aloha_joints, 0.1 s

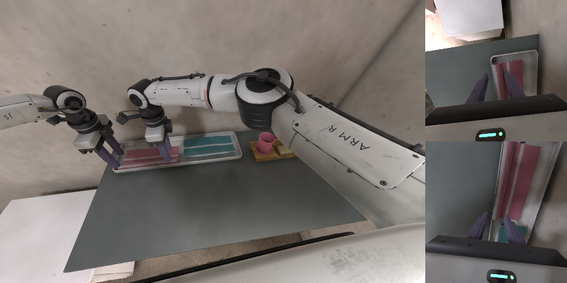R joints 92 -16 -110 45 107 -77 -30, 514 100 89, 0 0 -100, 100 -4 0, 47. L joints 96 46 -110 84 -84 75 -55, 524 290 88, 0 0 -100, 100 -4 0, 47. Torso joints 379. Base. Head -11 49. Camera 147 -15 545, 65 -12 -75, -18 -98 0
[1.677, 0.801, -1.912, 1.474, -1.469, 1.311, -0.965, 0.37, 1.613, -0.274, -1.927, 0.778, 1.870, -1.348, -0.519, 0.37, 0.379, 0.000, 0.000, 0.000, -0.184, 0.850]

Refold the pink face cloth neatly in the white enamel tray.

[1.678, 0.802, -1.913, 1.477, -1.471, 1.309, -0.963, 0.37, 1.616, -0.267, -1.928, 0.790, 1.868, -1.342, -0.514, 0.37, 0.379, 0.000, 0.000, 0.000, -0.184, 0.849]
